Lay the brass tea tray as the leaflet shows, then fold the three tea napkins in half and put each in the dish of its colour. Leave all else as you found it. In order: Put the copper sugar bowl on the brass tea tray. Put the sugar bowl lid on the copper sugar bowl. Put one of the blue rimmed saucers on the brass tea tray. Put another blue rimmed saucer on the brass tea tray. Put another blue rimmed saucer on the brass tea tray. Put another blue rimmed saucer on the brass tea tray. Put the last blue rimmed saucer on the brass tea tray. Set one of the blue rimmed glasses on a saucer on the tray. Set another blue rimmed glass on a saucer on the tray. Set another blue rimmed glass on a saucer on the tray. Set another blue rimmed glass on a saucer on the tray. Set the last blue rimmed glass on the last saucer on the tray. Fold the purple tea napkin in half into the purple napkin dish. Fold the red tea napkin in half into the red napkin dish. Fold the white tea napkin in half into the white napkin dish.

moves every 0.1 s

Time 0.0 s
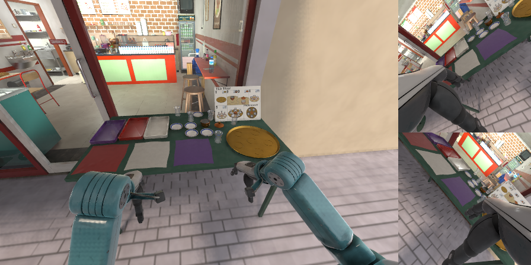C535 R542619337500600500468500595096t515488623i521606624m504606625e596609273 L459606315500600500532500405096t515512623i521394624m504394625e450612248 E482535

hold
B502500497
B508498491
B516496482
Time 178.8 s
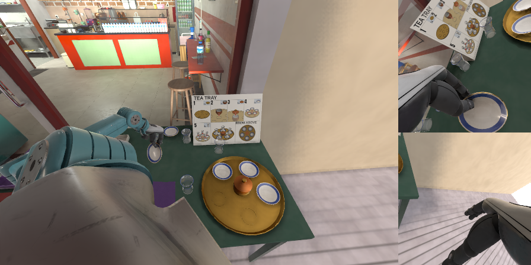C542 R616617235500600500578500563096t515488623i521606624m504606625e574607162 L452636380491599489442486420000t515463624i520451625m504450624e405578305 E552542

L538497492500509499500
L538496492500508499500
L537496492500508500500
L537496492500508500500
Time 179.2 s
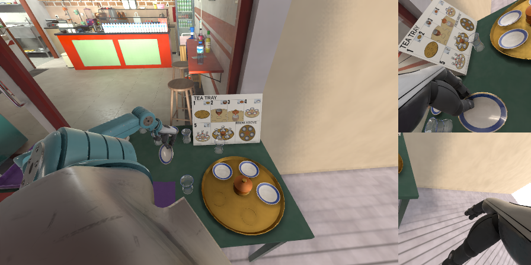C542 R616617235500600500578500563096t515488623i521606624m504606625e574607162 L468635377490599490433486427000t515462624i522451625m504449624e408578311 E552542

L537497492499508500500
L537497491499508500500
L537496489500508499500
L536497486500508499500
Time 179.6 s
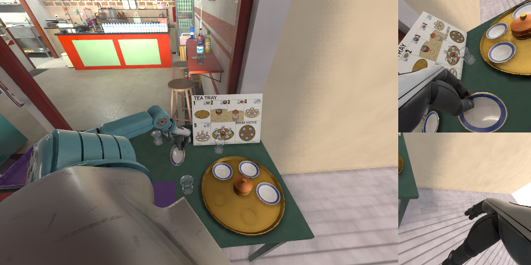C542 R616617234500600500578500563096t515488623i521606624m504606625e574607162 L483633373489599491425485436000t515462624i522451625m504449624e413578319 E552542

L534498484500508499500
L533499482500508500500
L533499480500508500500
L532500479500508500500
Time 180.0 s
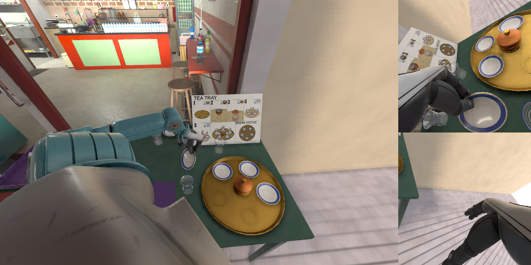C542 R616617235500600500578500563096t515488623i521606624m504606625e574607162 L497633366488599492418486445000t515462624i522451625m504449624e418577326 E552542

L532500478500508499500
L532500478500508499500
L532499478500508499500
L531500478499507500500
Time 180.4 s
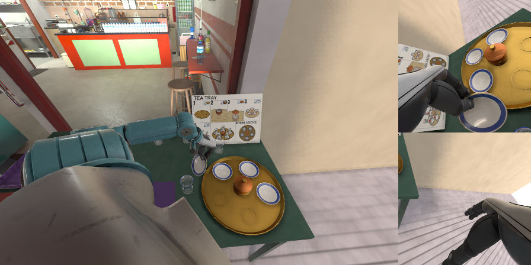C542 R616617235500600500578500563096t515488623i521606624m504606625e574607162 L511633357487599494412486455000t515462624i522451625m504449624e425581331 E552542

L530500477499507500500
L529501475500508500500
L527501473500508499500
L525502471500507499500
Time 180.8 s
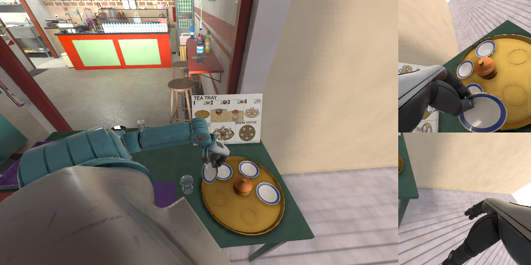C542 R616617235500600500578500563096t515488623i521606624m504606625e574607162 L523633347487599495408486464000t515462624i522451625m504449624e435588332 E552542

L523503469500506499500
L521504468500506500500
L519504467500506500500
L519504467499506500500
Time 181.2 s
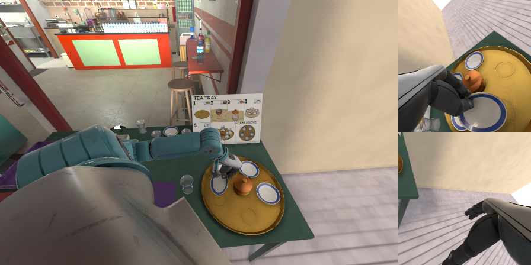C542 R616617235500600500578500563096t515488623i521606624m504606625e574607162 L532635334487599497405486473000t515462624i522451625m504449624e444595330 E552542

L520505468499506500500
L521506469500506500500
L522507471500506500500
L523508474500505500500
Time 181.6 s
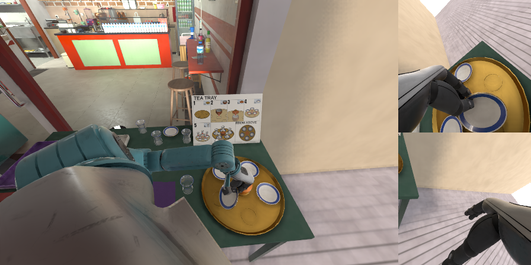C542 R616617235500600500578500563096t515488623i521606624m504606625e574607162 L541638321486599497403486481000t515462624i522450625m504449624e453602326 E552542

L523509479500504500500
L522509482500504499500
L520509485500503499500t503485494
L517510488500503500500
